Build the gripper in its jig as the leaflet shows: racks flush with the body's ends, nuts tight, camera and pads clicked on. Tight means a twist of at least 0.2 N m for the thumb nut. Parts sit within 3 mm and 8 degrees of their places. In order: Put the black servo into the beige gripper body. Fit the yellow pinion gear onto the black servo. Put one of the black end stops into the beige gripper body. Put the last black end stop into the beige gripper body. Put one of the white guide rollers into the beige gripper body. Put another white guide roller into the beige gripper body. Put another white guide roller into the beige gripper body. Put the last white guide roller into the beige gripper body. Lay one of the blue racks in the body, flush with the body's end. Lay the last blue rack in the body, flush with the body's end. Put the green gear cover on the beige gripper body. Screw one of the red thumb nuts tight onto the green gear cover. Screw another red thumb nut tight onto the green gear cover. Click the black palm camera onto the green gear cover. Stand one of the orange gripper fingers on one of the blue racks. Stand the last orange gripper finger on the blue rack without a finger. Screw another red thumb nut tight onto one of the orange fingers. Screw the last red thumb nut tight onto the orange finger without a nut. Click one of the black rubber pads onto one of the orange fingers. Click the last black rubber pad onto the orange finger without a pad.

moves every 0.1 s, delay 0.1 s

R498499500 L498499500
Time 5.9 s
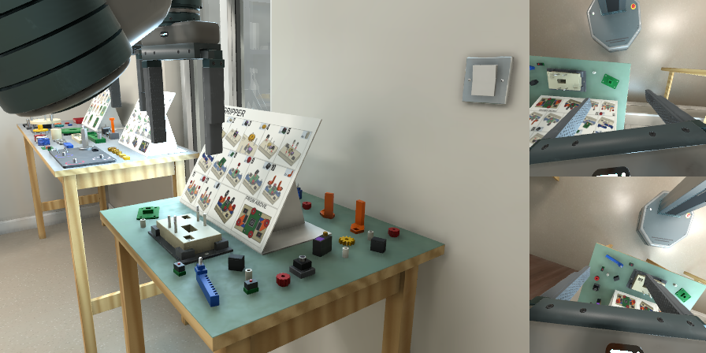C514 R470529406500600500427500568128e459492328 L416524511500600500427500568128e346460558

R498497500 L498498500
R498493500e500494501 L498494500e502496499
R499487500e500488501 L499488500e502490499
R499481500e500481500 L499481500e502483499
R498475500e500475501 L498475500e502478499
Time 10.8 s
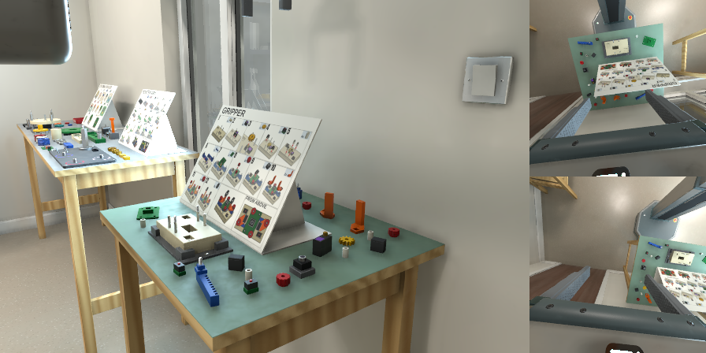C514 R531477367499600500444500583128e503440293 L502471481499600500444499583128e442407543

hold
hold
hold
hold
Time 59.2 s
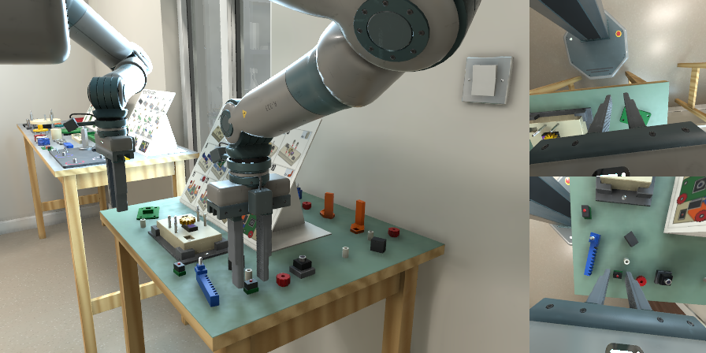C514 R494587408500600499586501552036e529484340 L414580484500600500440500580028e401496565

R499501500500500500477
hold
hold
hold
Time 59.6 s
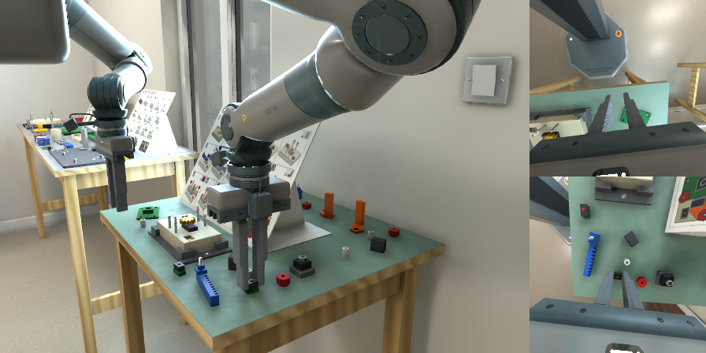C514 R494588409500600499586501552019e529485341 L414580484500600500440500580028e401496566

hold
R499497500
R499493500
R497487502500497500500
R493482506500492500500
R487477514500482500500e511492520
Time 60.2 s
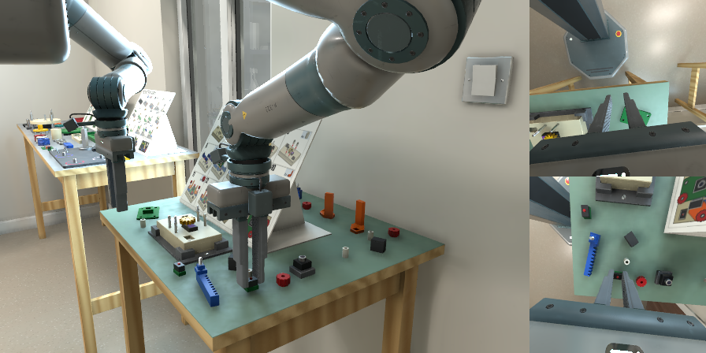C514 R493586409500600499585501553019e530483341 L414580484500600500440500580028e401496566

R480474521500473500500e514493533
R475473528500465500500e516494547
R471475532500460500500e516495556
R469480534500457500500
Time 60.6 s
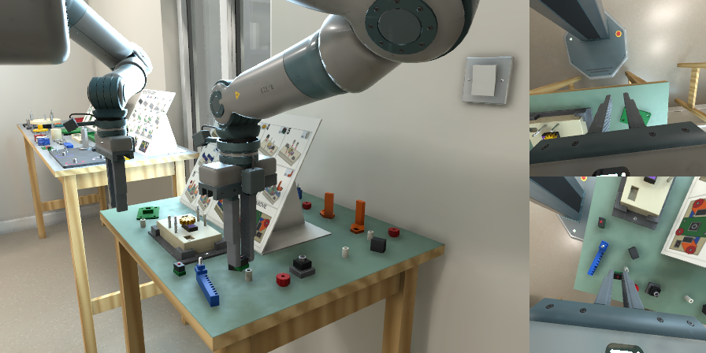C514 R487578416500600500564500576019e534482354 L414580484500600500440500580028e401496566

R468485534500455500500
R467491534499455500500
R468496534500455500500e502498573
R468499535500456500500
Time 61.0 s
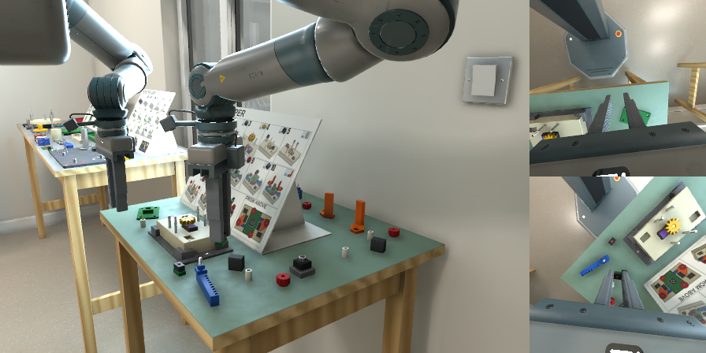C514 R477573428500600500518500598019e537482376 L414580484500600500440500580028e401496566

R469500535500456500500
R469501533500457500500
R471502531500460500500
R476505525500467500500
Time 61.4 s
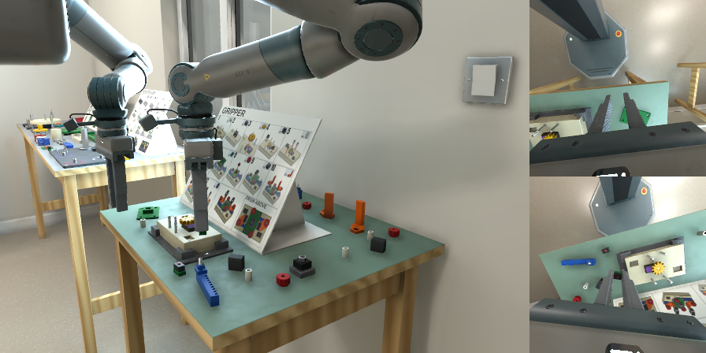C514 R467573439501600500468500595019e535481400 L414580484500600500440500580028e401496565

R483507518500476501500
R490509510500486501500
R495509503
R498507500
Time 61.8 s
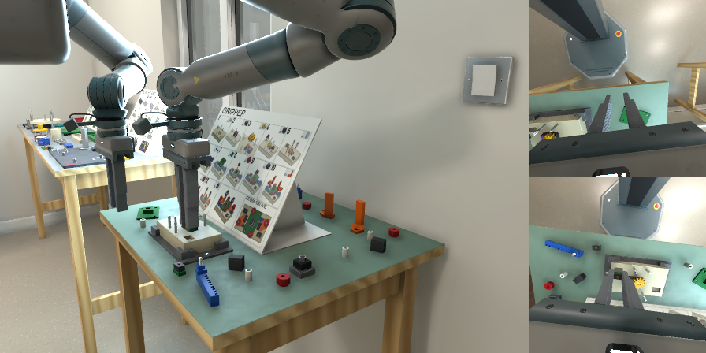C514 R462576445500600500444500583019e532481409 L413580484500600500440500580028e401496565

R499504499
hold
hold
hold
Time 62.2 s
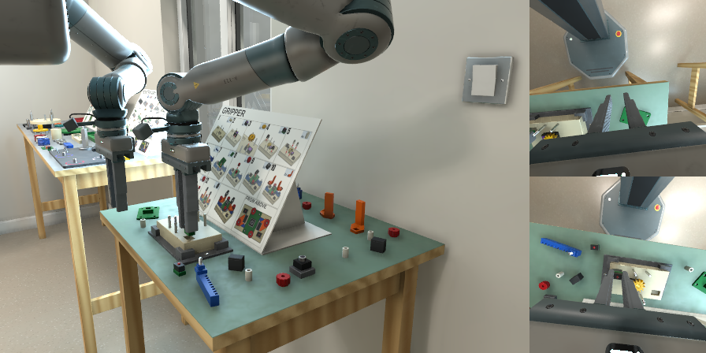C514 R461578445500600500443500582019e532482408 L413580484500600500440500580028e401496565

R500500499500500499500
hold
hold
hold
R499499499
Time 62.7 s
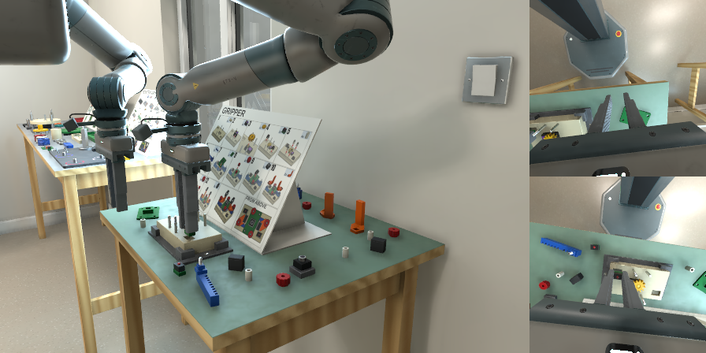C514 R461578445501600500443501582019e532482409 L413580484500600500440500580028e401496566

hold
hold
hold
hold
R500500498
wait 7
R499500499
R498501498
R497502497501501501500
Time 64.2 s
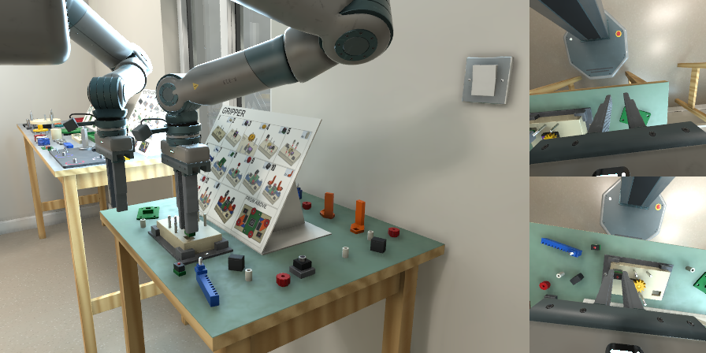C514 R462578445501600500443501582019e532482409 L413580484500600500440500580028e401496566

R498504497
R499505498
R499505499500500500500e499500502
R499505499
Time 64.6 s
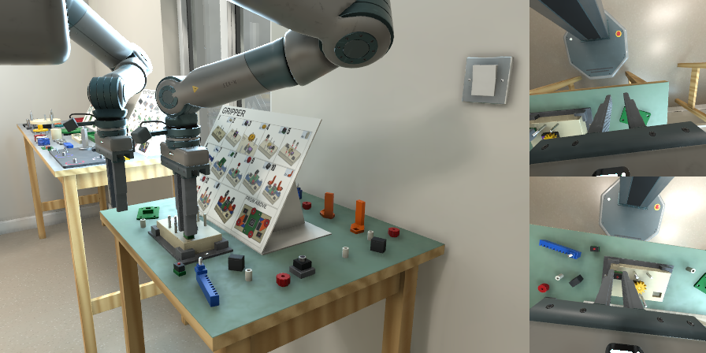C514 R461579444500600500444499583019e532484407 L413580484500600500440500580028e401496566

R499506499
R499505499
hold
hold
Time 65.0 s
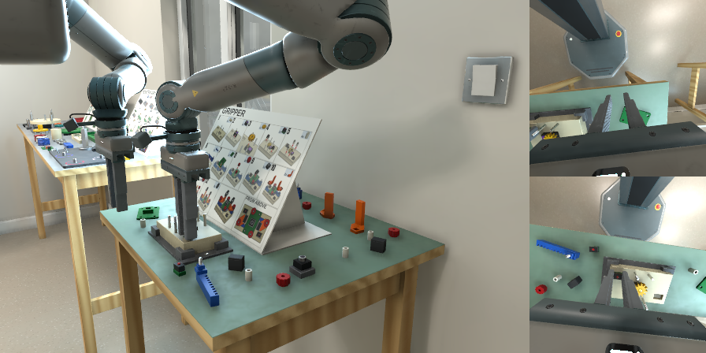C514 R461581445500600500444500583019e531484408 L413580484500600500440500580028e401496565

hold
hold
hold
R499499499
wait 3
R499499499500500500510
R500499499500500500507
hold
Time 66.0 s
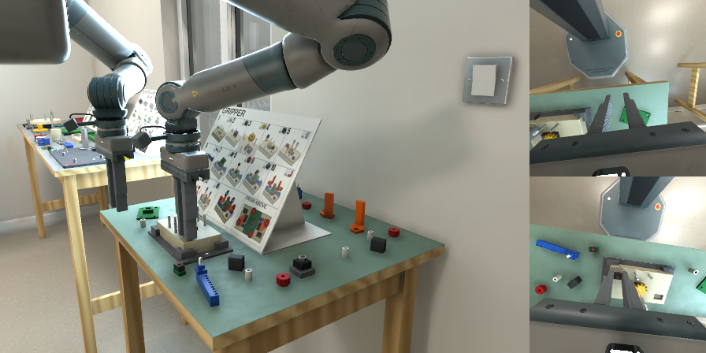C514 R461581445500600500444500583029e531484408 L414580484500600500440500580028e401496565

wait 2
R499500499
R499499499
R499497499
R499493499
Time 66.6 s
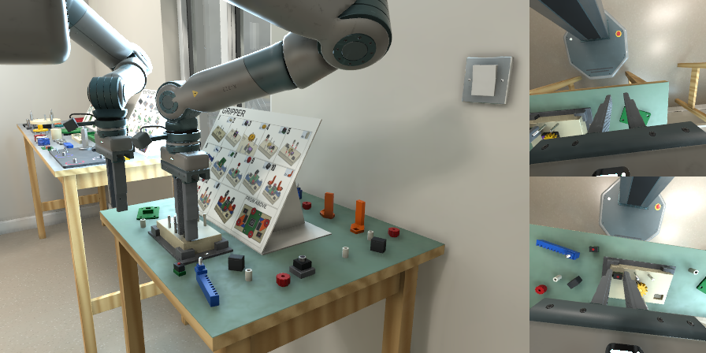C514 R461581445500600500444500583026e531484408 L414580484500600500440500580028e401496565

R500488499
R500484496500500500510
R499483489500499500500
R498487478500497500500
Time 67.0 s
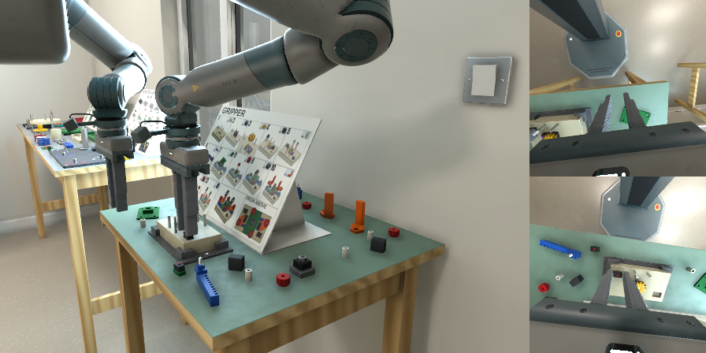C514 R461577444500600500444500583036e532481408 L413580484500600500440500580028e401496565

R498495464500495500500
R498503455500495500500
R498511453500495500500e502522452
R498515460500496500500e498530447
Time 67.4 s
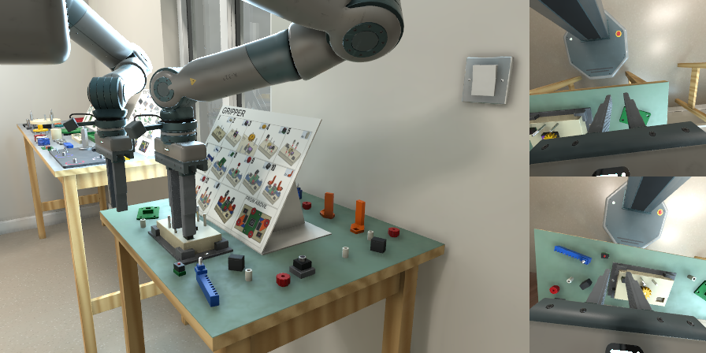C514 R461576433500600500440500580036e534483398 L413580484500600500440500580028e401496566

R498515472500497500500e495528455
R499512484e495519470
R500508493e497510485
R500505498e498505494
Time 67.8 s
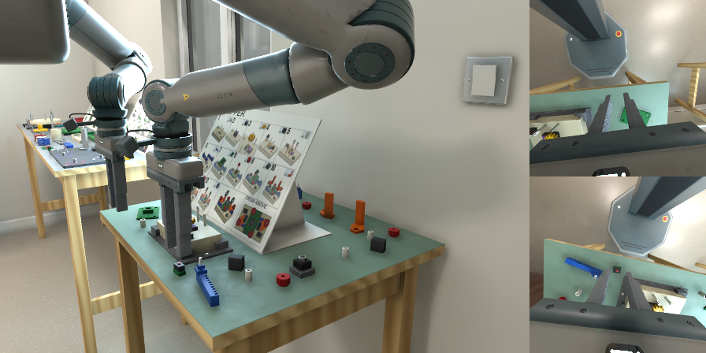C514 R460581424500600500437499578036e533491386 L414580484500600500440500580028e401496565

Re499502498
hold
hold
R499501500500499500500
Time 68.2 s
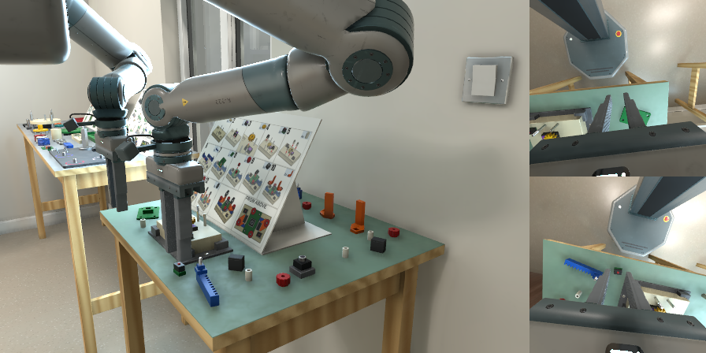C514 R460582424500600500437500578036e532492385 L414580484500600500440500580028e401496566

R499504500
R498507500
R498511499
R499513499
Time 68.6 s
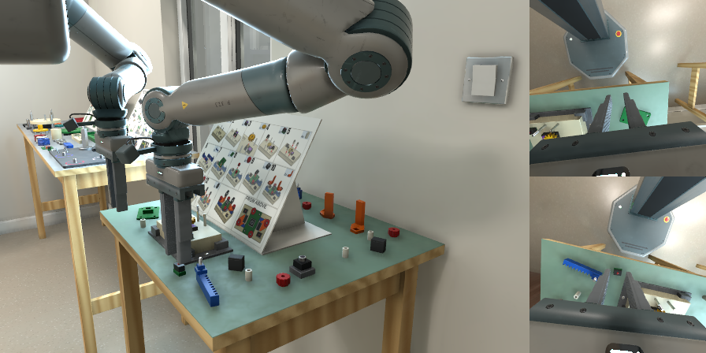C514 R460584424500600500436500577036e532493385 L414580484500600500440500580028e401496565

R499513499
R499510499
R499508500
hold
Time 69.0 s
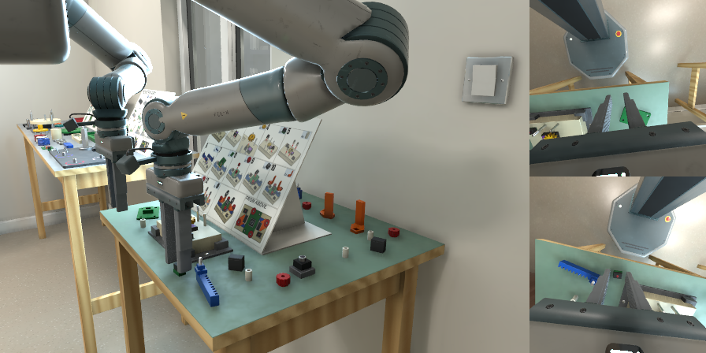C514 R460588424500600500436500577036e531495385 L414580484500600500440500580028e401496565

hold
hold
R499499499500499499477
hold
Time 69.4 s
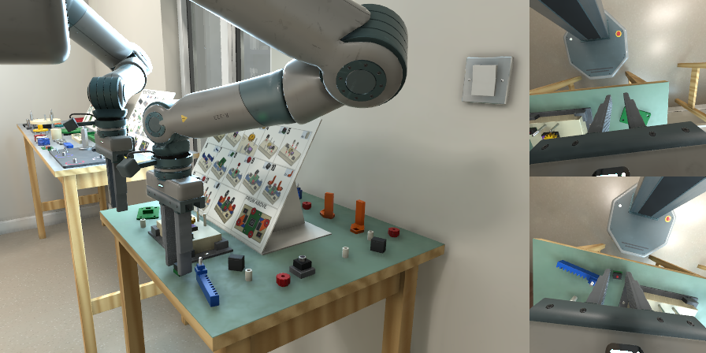C514 R460588424500600500436500577025e531496385 L414580484500600500440500580028e401496565

hold
R499500499500500500500
R500499500
R500497500
R500493500
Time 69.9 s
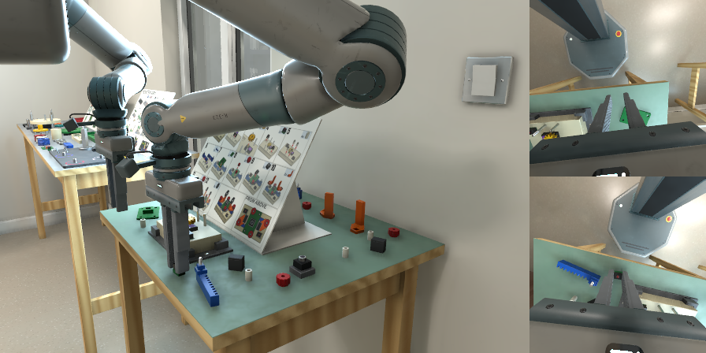C514 R460588424500600500436500577019e531496385 L414580484500600500440500580028e401496565

R499486503
R498479508500501500500
R497470519
R496463529500502500500
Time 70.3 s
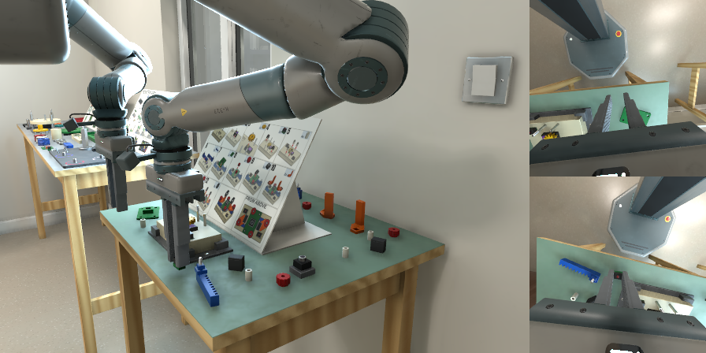C514 R460583426500600500436500577019e532493388 L414580484500600500440500580028e401496565

R494457539500502500500
R494456546500502500500e501472550
R492461552500502500500
R492470557500503500500
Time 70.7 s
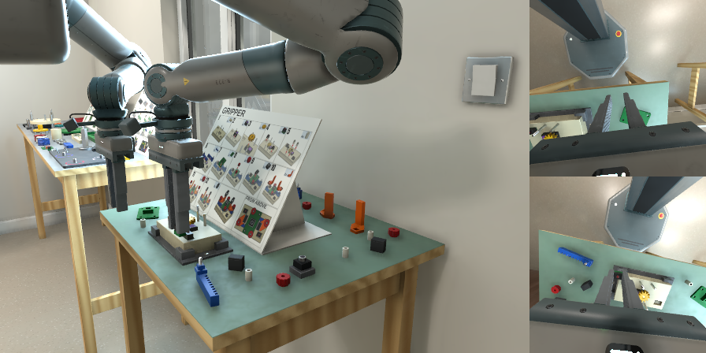C514 R459570439500600500438500579019e532485403 L414580484500600500440500580028e401496565

R492486561500504500500
R492500563
R492514561500503500500
R493522555501503500500
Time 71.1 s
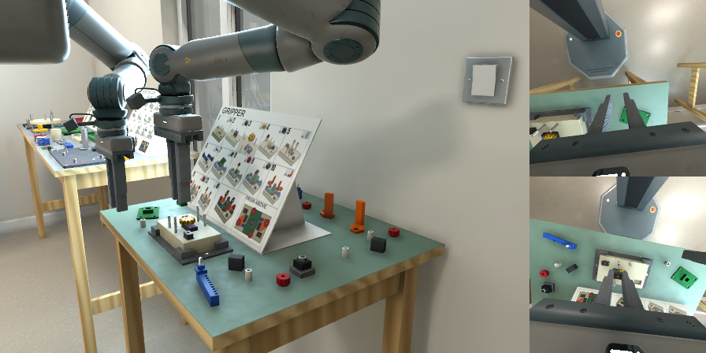C514 R456566459500600499441501581019e527483420 L413580484500600500440500580028e401496565

R495526541
R496525528
R498521514
R499515506
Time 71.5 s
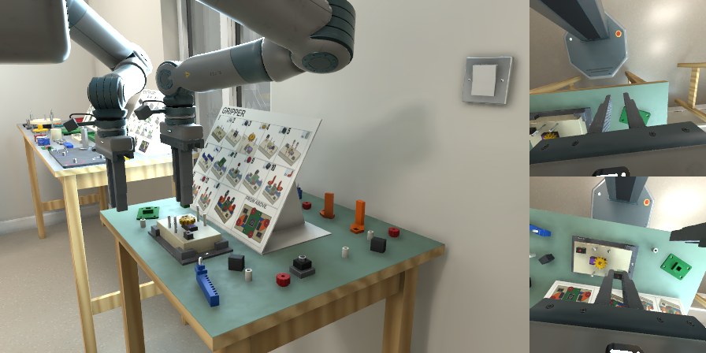C514 R454574473500600499443501582019e521488426 L413580484500600500440500580028e401496565

R500510501
hold
hold
hold
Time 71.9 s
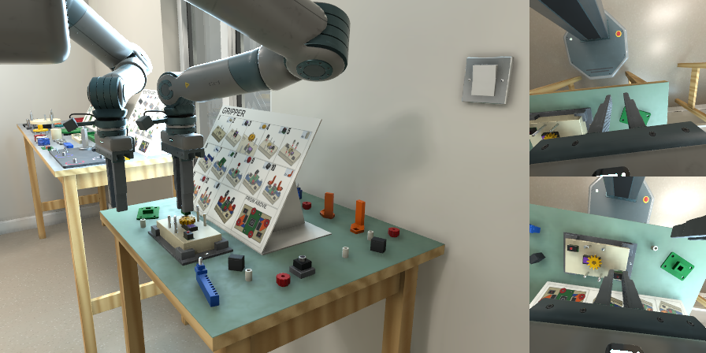C514 R454578474500600500443500582019e521489426 L413580484500600500440500580028e401496565

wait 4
R499501498500501500500
R500503498500502500500
R500504498
R500505498
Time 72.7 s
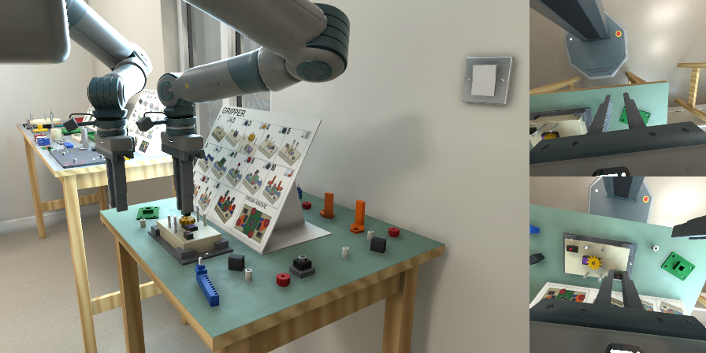C514 R454578474500600500444500583019e521490426 L413580484500600500440500580028e401496565

R499505499
R499505499
R499505499
R499505498
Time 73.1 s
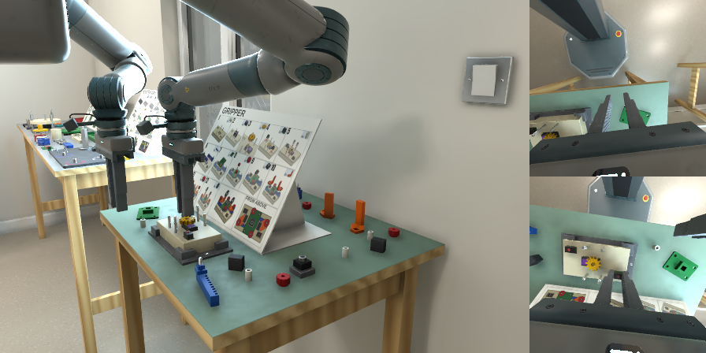C514 R455580474500600500444500583019e520491426 L413580484500600500440500580028e401496565

R500504498
hold
R500501499
hold
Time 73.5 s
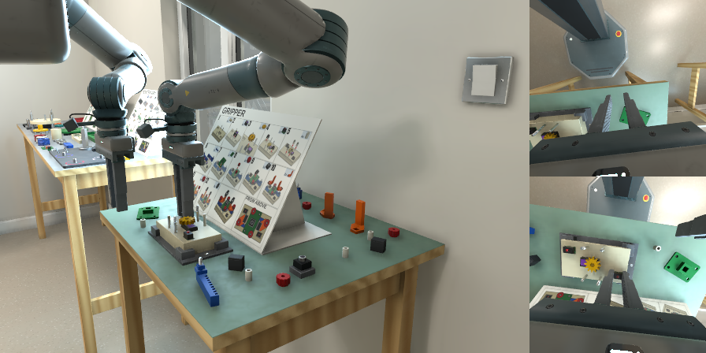C514 R454581474500600500444500583019e520492425 L413580484500600500440500580028e401496565

R500501499500501500500
hold
hold
hold
R500499499
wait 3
R500499499500500500510
R499499499500500500507
